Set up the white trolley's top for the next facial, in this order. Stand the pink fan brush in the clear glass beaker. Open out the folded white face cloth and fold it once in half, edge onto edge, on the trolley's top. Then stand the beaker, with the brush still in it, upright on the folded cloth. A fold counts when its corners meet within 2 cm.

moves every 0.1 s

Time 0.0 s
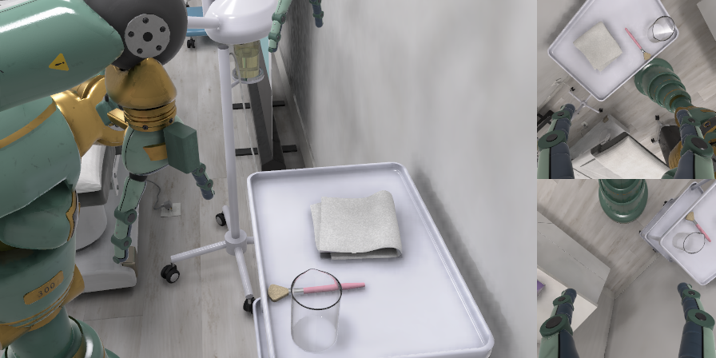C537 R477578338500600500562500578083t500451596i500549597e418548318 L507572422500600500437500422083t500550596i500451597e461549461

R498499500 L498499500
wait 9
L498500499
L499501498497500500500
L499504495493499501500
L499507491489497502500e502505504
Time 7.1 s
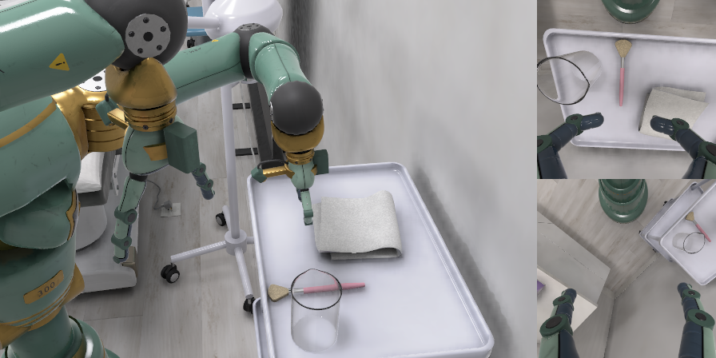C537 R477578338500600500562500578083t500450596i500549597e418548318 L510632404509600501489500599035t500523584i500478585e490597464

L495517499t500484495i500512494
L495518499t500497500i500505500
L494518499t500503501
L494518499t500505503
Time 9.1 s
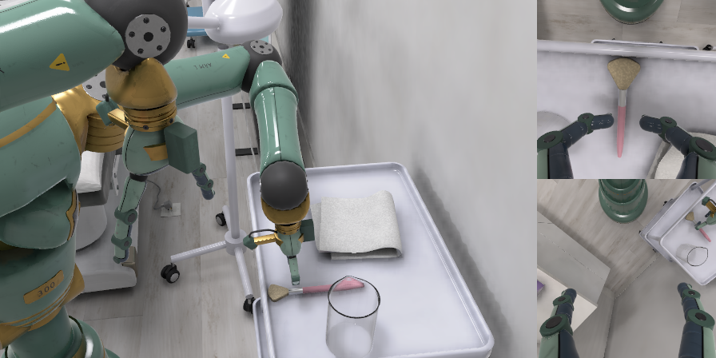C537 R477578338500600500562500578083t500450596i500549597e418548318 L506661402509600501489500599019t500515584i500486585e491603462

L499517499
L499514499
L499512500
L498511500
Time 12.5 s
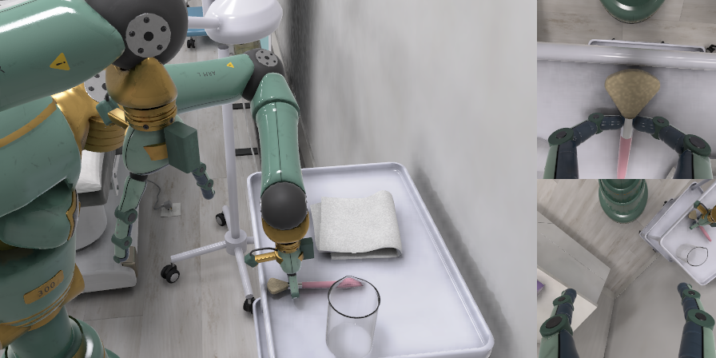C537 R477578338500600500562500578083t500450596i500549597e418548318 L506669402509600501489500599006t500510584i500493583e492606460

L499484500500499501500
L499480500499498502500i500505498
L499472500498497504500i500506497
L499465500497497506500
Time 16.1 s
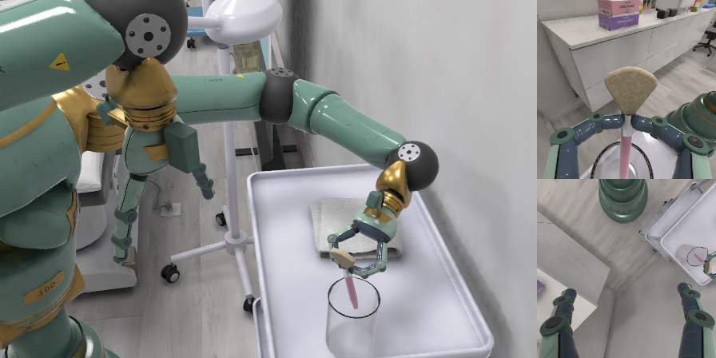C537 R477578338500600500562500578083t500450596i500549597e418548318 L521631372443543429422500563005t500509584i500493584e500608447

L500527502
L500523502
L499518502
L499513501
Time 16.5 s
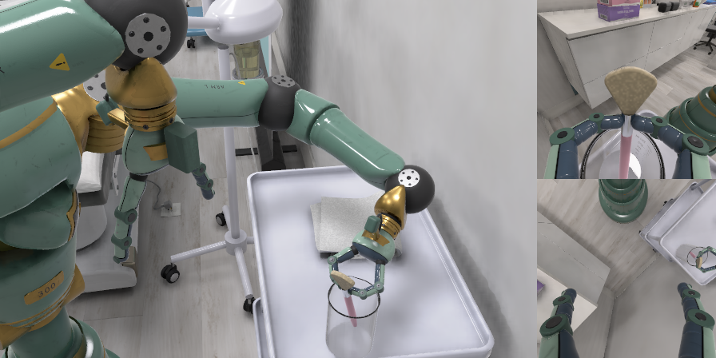C537 R477578338500600500562500578083t500450596i500549597e418548318 L521640373443543429422500563005t500509584i500493584e500611446

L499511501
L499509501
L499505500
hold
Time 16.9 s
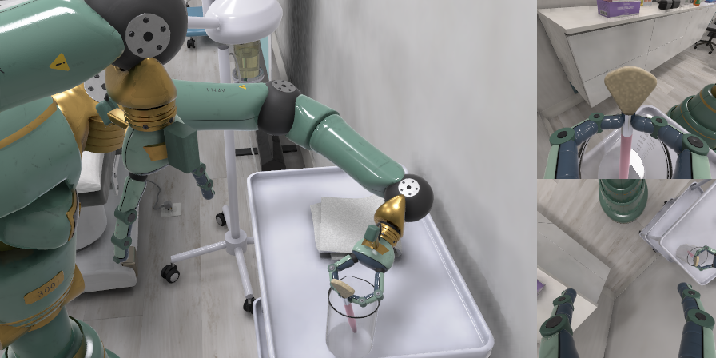C537 R477578338500600500562500578083t500450596i500549597e418548318 L522644373443543429422500563005t500509584i500493584e500612445

hold
hold
Lt500498500i500504500
Lt500506508i500495508
Lt500522514i500477514
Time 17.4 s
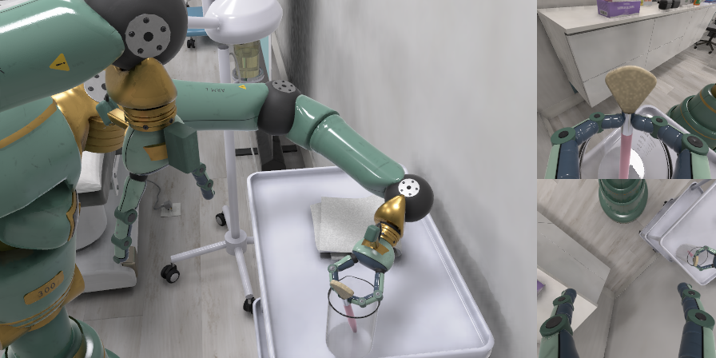C537 R477578338500600500562500578083t500450596i500549597e418548318 L522644373443543430422500563006t500510586i500493586e500612445

Lt500534512i500462512
Lt500532505i500463505
hold
Lt500510498
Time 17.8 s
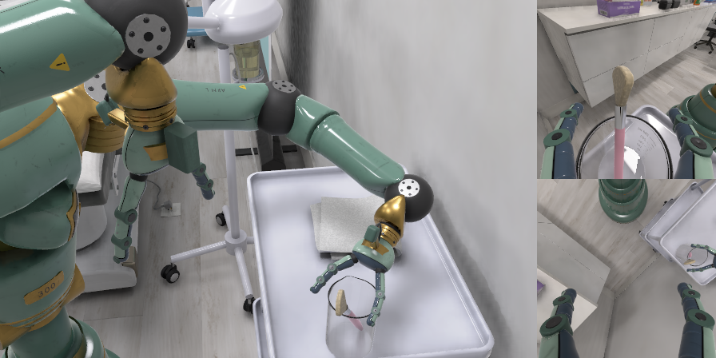C537 R477578338500600500562500578083t500450596i500549597e418548318 L522644373443543430422500563079t500545598i500454598e500612445

hold
hold
L499491501
L500483502
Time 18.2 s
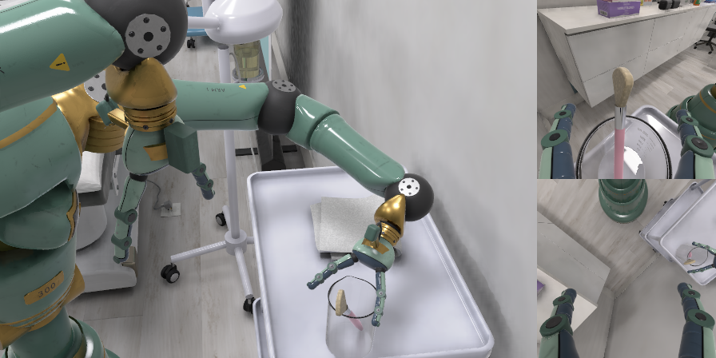C537 R477578338500600500562500578083t500450596i500549597e418548318 L522642373443543429422500563083t500549597i500451597e500612445

L500474503
L501468504t500496500i500506500
L501467508501499499500t500488500i500512500
L500471512502498499500
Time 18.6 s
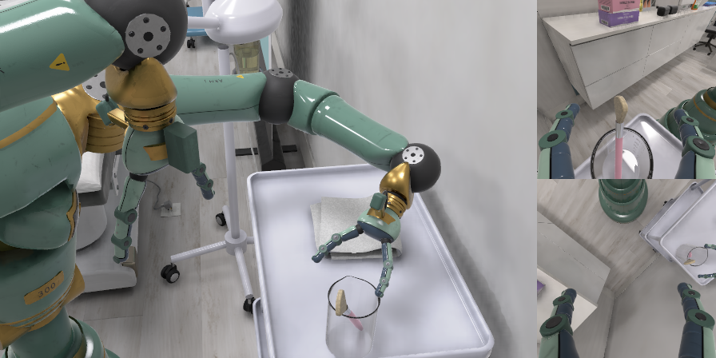C537 R477578338500600500562500578083t500450596i500549597e418548318 L523630375444544429422500562077t500545597i500457598e499608448

L498480518506494497500t500490499i500509499
L497490524511491494500t500493499i500509499
L496495528513490493500t500494500i500509500
L495498529513489493500t500495500i500504500
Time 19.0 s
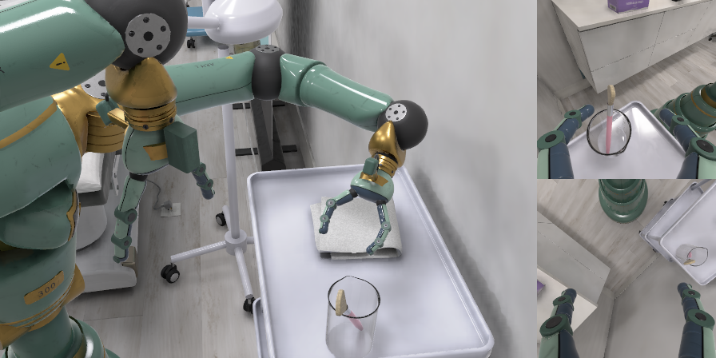C537 R477578338500600500562500578083t500450596i500549597e418548318 L523625385456557431415498553054t500533596i500469597e495602458

L495499530513489492500t500499501i500502500
L495499530513490492500i500509499
L495499530513490493500t500500499i500502500
L495500530513489493500t500497500
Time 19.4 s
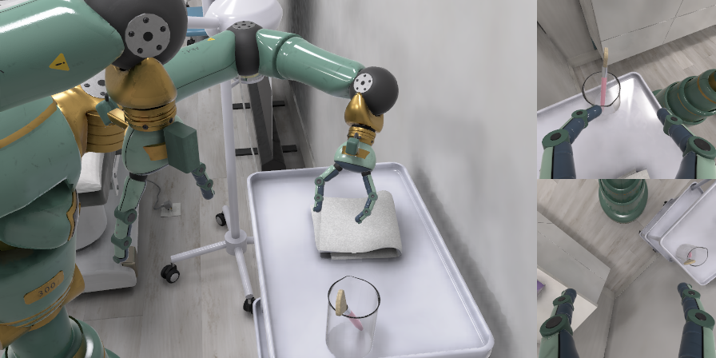C537 R477578338500600500562500578083t500450596i500549597e418548318 L522625398474574438408500538046t500532597i500475597e486596468

L495500530513489493500i500497500
L496499530513490493500t500498500
L496501529513490493500
L495503527513489493500
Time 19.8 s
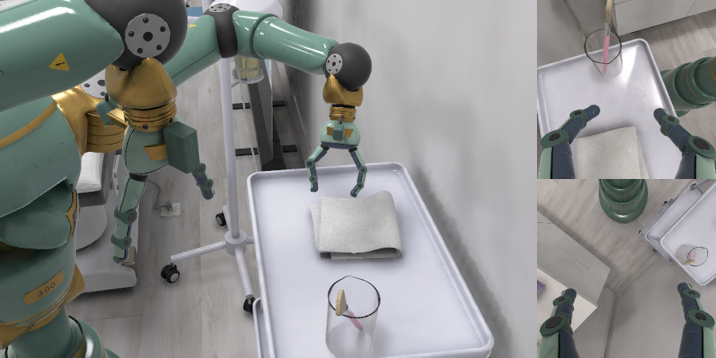C537 R477578338500600500562500578083t500450596i500549597e418548318 L521626412492587451403504523046t500529596i500472597e477592475

L495507525513489493500e483494510
L496512523513490493500e486498508
L496516521513490493500e488496506
L496520520513489492500
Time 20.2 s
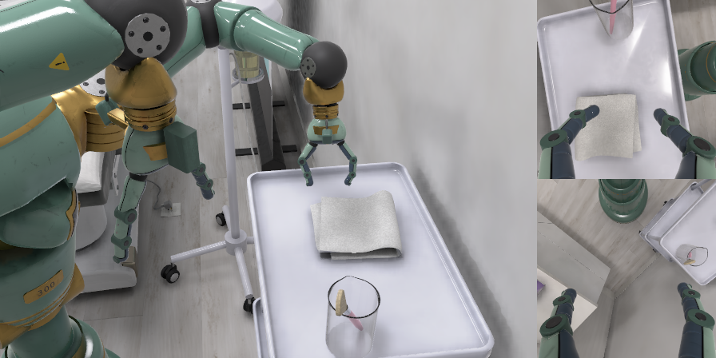C537 R477578338500600500562500578083t500450596i500549597e418548318 L520631422508594468401511509046t500529596i500472597e470589479

L496521519513489492500
L496521518513490493500
L497522518513490493500
L497522518512490493500
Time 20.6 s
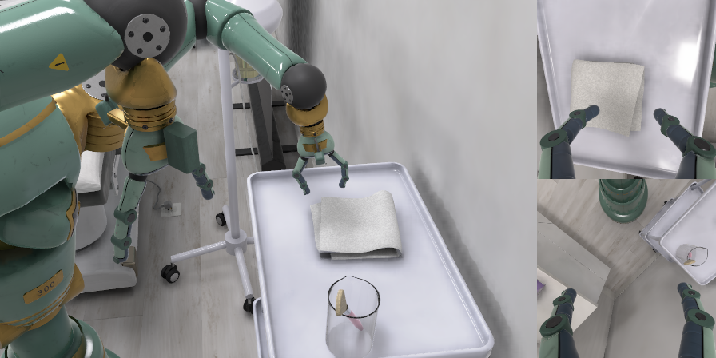C537 R477578338500600500562500578083t500450596i500549597e418548318 L519640430521597487402521498046t500529596i500472597e467587480

L497517515510491494500
L497511510508494496500
L498506505504497498500
L498501502501499499500
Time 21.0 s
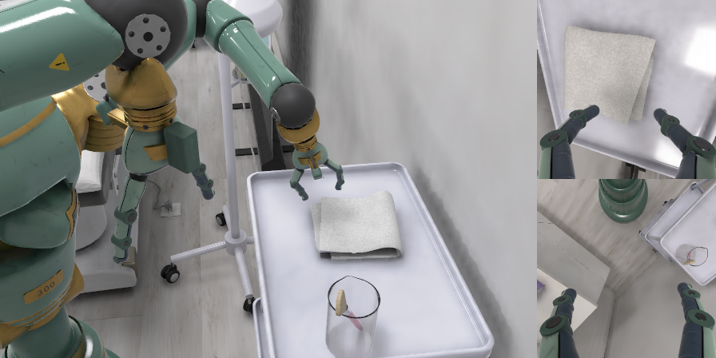C537 R477578338500600500562500578083t500450596i500549597e418548318 L519647436529596503405529490046t500529596i500472597e467586480

hold
hold
L499508500
L500517500
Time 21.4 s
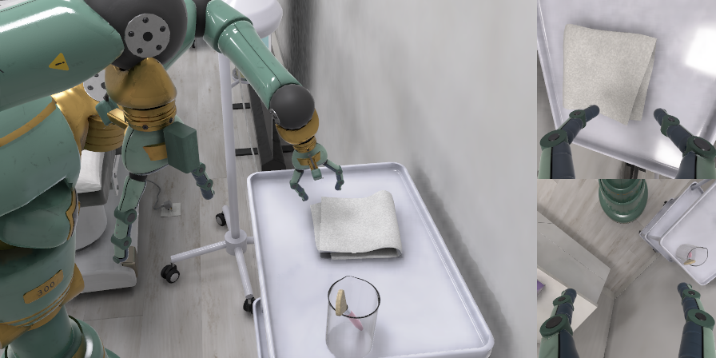C537 R477578338500600500562500578083t500450596i500549597e418548318 L519649436529596503405529490046t500529596i500472597e467586480

L501524501
L501528502
L500526501
L499522500
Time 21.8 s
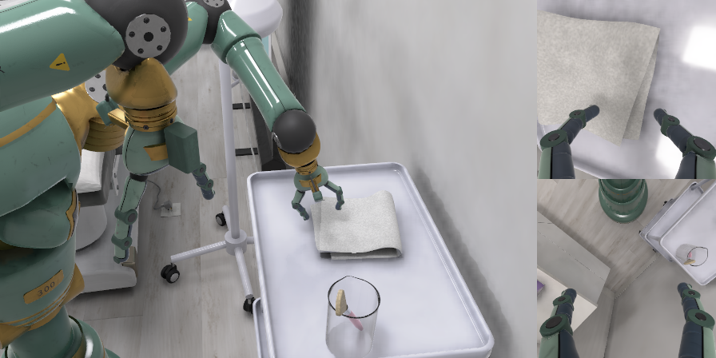C537 R477578338500600500562500578083t500450596i500549597e418548318 L520660437529596503405529490046t500529596i500472597e471588478

L499519500
L499515500
L498508500
hold
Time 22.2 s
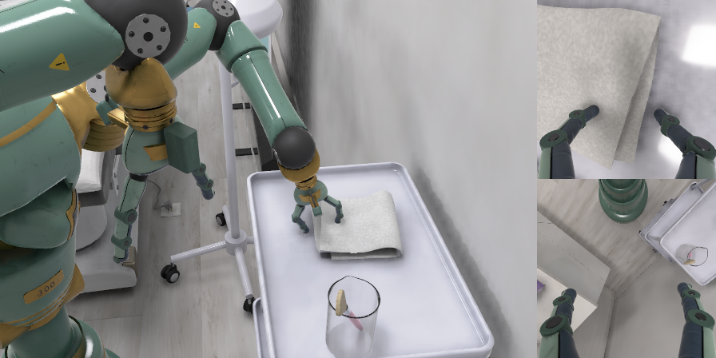C537 R477578338500600500562500578083t500450596i500549597e418548318 L520667437529596503405529490046t500529596i500471597e474590477

L499500500
hold
Lt500499500i500502500
L500500500501500499500t500494500i500509500
L500500500501500498500t500493499i500510499
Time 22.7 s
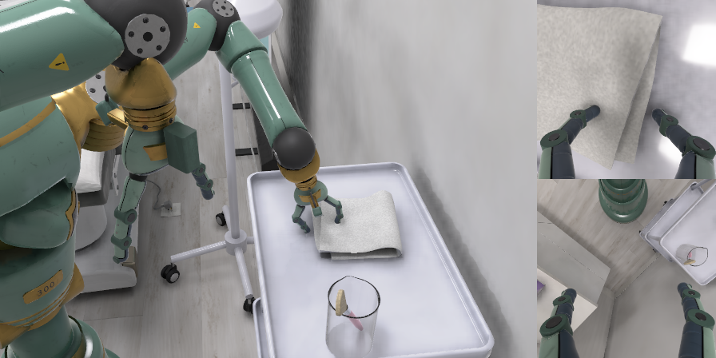C537 R477578338500600500562500578083t500450596i500549597e418548318 L520667437530595504405530490041t500526596i500474597e474590476

L501500500500500498500t500492500i500512499
L500499500500500497500t500492499i500512498
L500499500501500497500t500493499i500511498
L500500500501500497500
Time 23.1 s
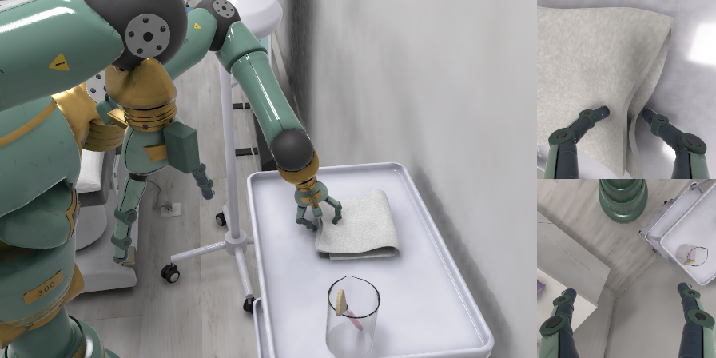C537 R477578338500600500562500578083t500450596i500549597e418548318 L521667437534594504407534490025t500518595i500481596e474591476

L501500500500500497500t500497500i500506500
L501499500500500497500i500504500
L500498501500499501500t500500501i500502500
L500498500499499506500t500501501i500500501
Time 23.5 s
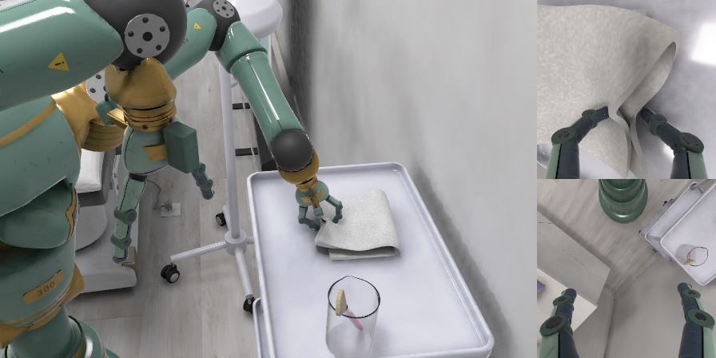C537 R477578338500600500562500578083t500450596i500549597e418548318 L522666437536593504407536490023t500517596i500483596e474591476

L501498499499500509500t500502501i500498501
L501497500499501510500t500501500i500499501
L501497500499500511500
L501497501499500510500t500499500
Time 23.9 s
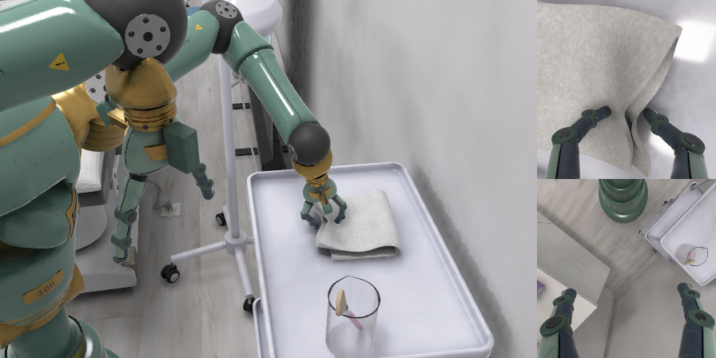C537 R477578338500600500562500578083t500450596i500549597e418548318 L522666437519598503403520489026t500519597i500482596e476591476

L500497500499500507500t500494499i500506499
L500496500499500505500t500491497i500510497
L500496500499500504500i500511497
L500497500499500503500t500493498
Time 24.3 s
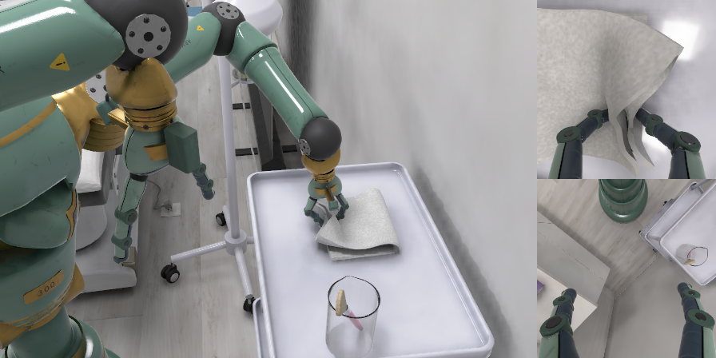C537 R477578338500600500562500578083t500450596i500549597e418548318 L523665437512599501401512489014t500513595i500488595e477592475

L501497500500500503500i500507498
L501496500500500504500
Lt500496500i500506499
Lt500496499
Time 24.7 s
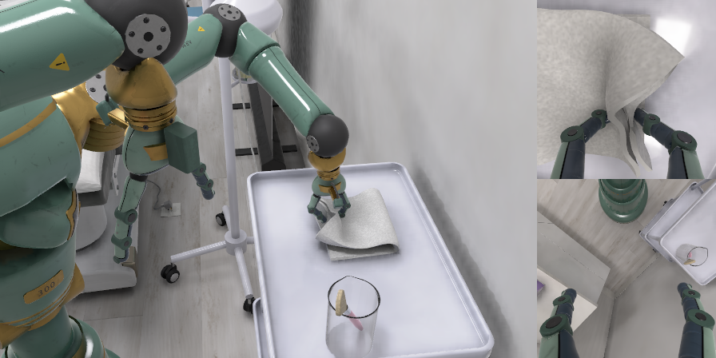C537 R477578338500600500562500578083t500450596i500549597e418548318 L523664437508600501401508489008t500511595i500491594e478592474

Lt500496499i500506499
Lt500495499
Li500506498
L498498500500500498500i500507498
L496495501501500495500t500494498
L494491501501500491500i500508497
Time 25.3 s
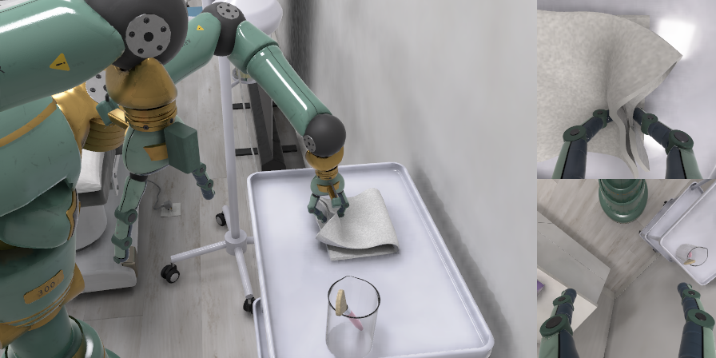C537 R477578338500600500562500578083t500450596i500549597e418548318 L523663437511599502401511489007t500509596i500491596e476592475

L493489501502500488500
L493489501502500487500e487495507
L494490501501500489500
L496493500500500493500
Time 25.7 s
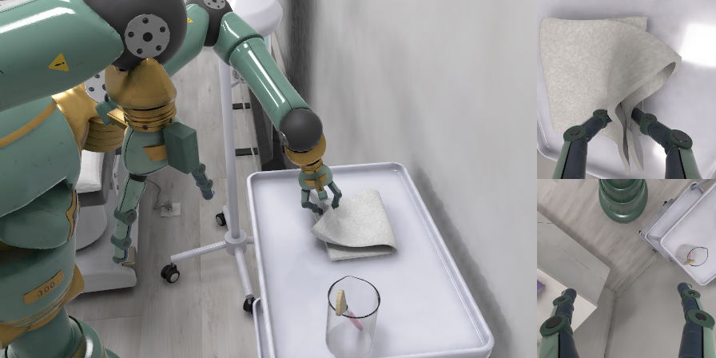C537 R477578338500600500562500578083t500450596i500549597e418548318 L521659438528596504405528490006t500508595i500491596e471589478

L497496500t500495498
hold
hold
hold
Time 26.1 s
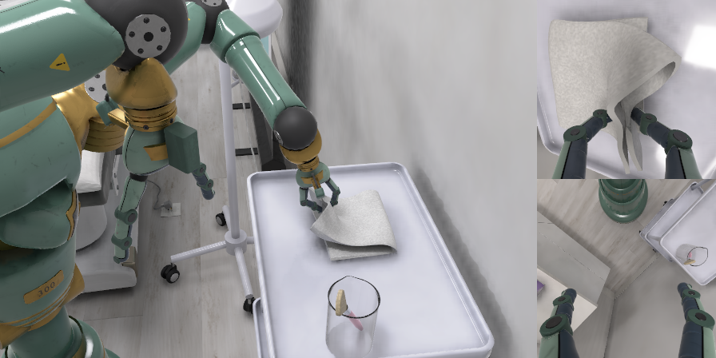C537 R477578338500600500562500578083t500450596i500549597e418548318 L521658438530595503405530490006t500508595i500491596e470588479

L492500505
L485501510500500501500
L479502514500500502500
L475503516500500502500
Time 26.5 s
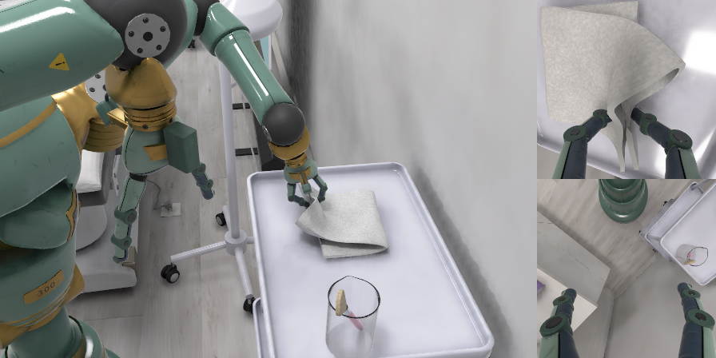C537 R477578338500600500562500578083t500450596i500549597e418548318 L514659443528596504405529490006t500508595i500491596e466585480

L473503518500499503500
L472503517499499503500
L471502514499500503500
L471501510499500504500
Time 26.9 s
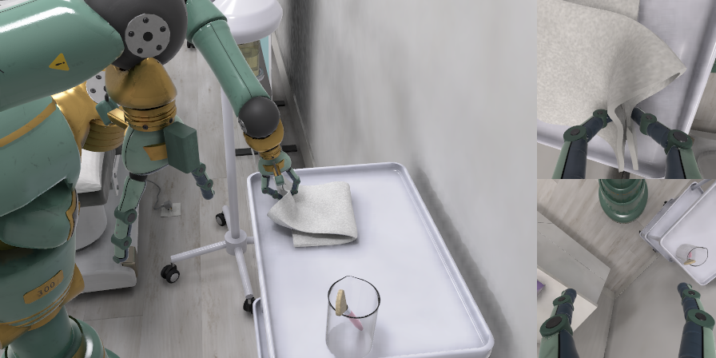C537 R477578338500600500562500578083t500450596i500549597e418548318 L502660449524597503404524489006t500508595i500491596e457579482

L470500504499500506500e485492502
L472497500498501507500
L485487500499500507500
L500477501500500507500
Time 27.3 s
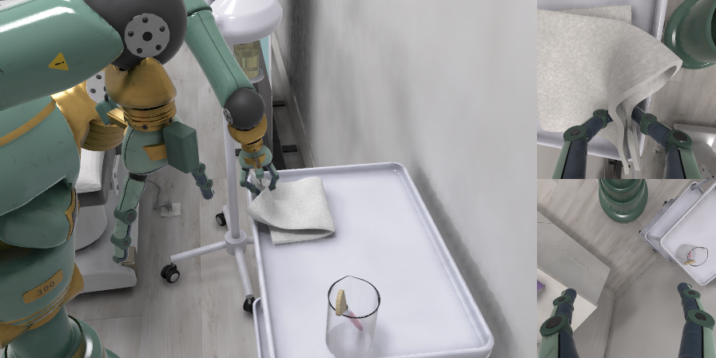C537 R477578338500600500562500578083t500450596i500549597e418548318 L494658450515599501402515489006t500509596i500492596e451575482

L514471501500500507500
L523469502500500506500
L531473503500500506500
L536477504499500507500
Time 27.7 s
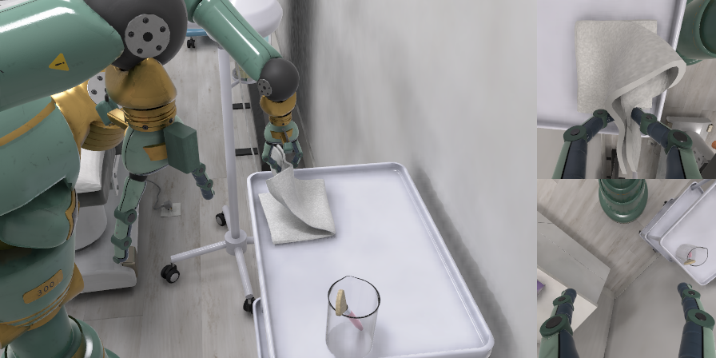C537 R477578338500600500562500578083t500450596i500549597e418548318 L503646451505600501401506489006t500509596i500492595e454573480

L540481505499500507500
L542485505499500507500e533521495
L543492505499500506500
L543499505500500505500
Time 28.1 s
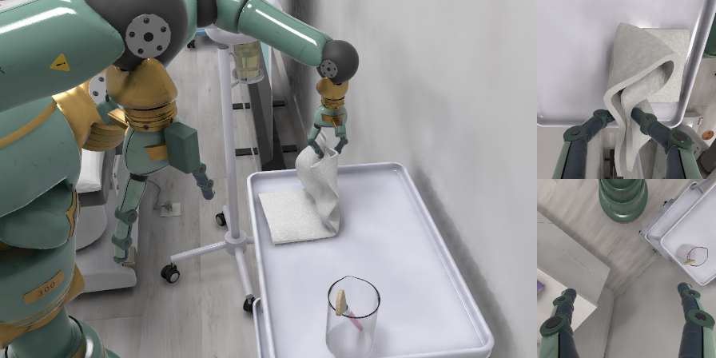C537 R477578338500600500562500578083t500450596i500549597e418548318 L524640453494600499401494489006t500509596i500492595e468581478

L541509505500500503500
L539516505500500502500
L535520505
L530523504500500501500
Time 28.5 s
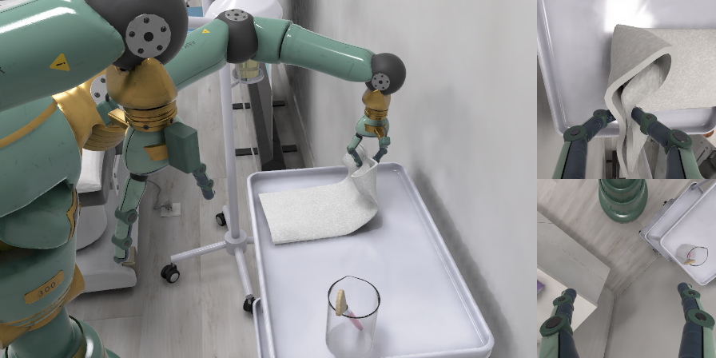C537 R477578338500600500562500578083t500450596i500549597e418548318 L541648455490600499401490489006t500509596i500492595e483593471

L524524503
L520525502
L514525502501500495500
L509523501502500491500
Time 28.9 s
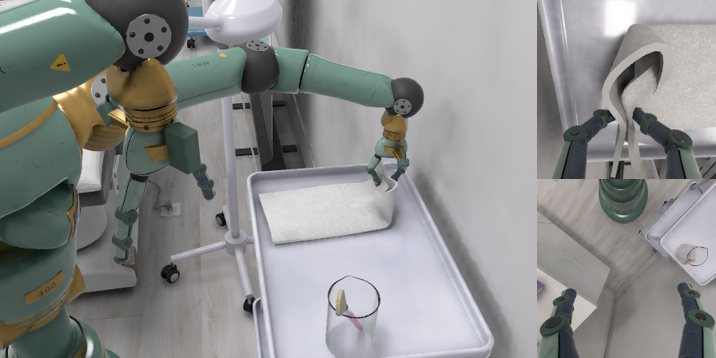C537 R477578338500600500562500578083t500450596i500549597e418548318 L550659456494600500401494489006t500509596i500492595e490604463

L504519501502500489500
L501514500501500490500
L499507500500500494500t500499499i500503499
L498502500500499497500t500507501i500494501
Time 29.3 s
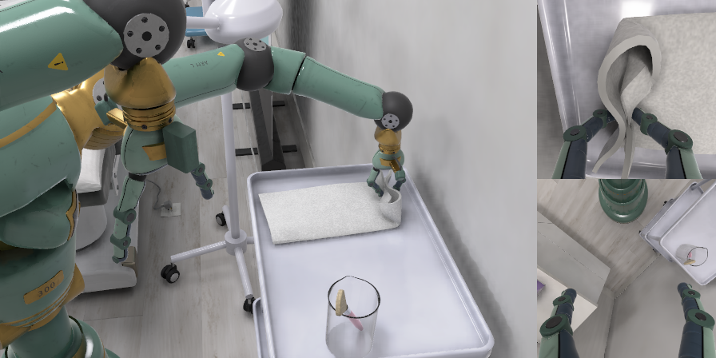C537 R477578338500600500562500578083t500450596i500549597e418548318 L551664456505600501401505489007t500509595i500491595e488603465

Lt500512501i500488501
L498500500500500500500t500512501i500487501
hold
Li500496500
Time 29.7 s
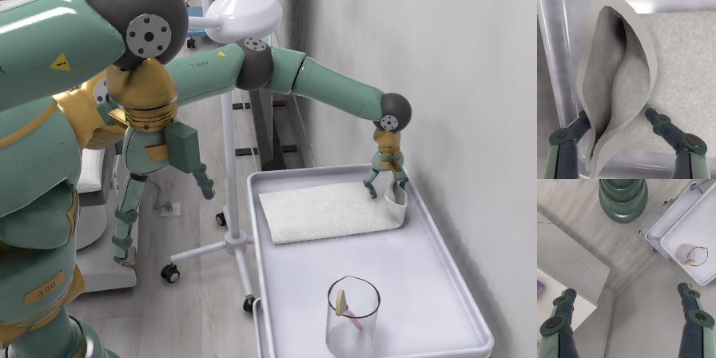C537 R477578338500600500562500578083t500450596i500549597e418548318 L551665456505600501401506489031t500521596i500479596e488603465

Lt500501500
L499498500
hold
hold
